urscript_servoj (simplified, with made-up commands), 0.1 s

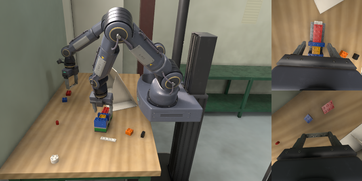R joints -23 66 -40 68 19 56 16, 602 -167 917, 0 0 -100, -39 -92 0, 79. L joints 12 42 16 121 -36 25 -65, 370 117 892, -4 -29 -96, -99 17 -1, 76. Torso joints 592. Base. Camera 272 997 1439, -7 -90 -43, -100 6 4
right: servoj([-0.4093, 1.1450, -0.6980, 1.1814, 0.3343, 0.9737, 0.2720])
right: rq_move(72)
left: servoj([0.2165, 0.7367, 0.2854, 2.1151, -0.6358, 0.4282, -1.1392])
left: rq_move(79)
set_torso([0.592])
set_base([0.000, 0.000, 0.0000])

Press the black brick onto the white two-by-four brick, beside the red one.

right: rq_move(95)
left: servoj([0.2238, 0.7239, 0.2992, 2.1155, -0.6255, 0.4445, -1.1452])
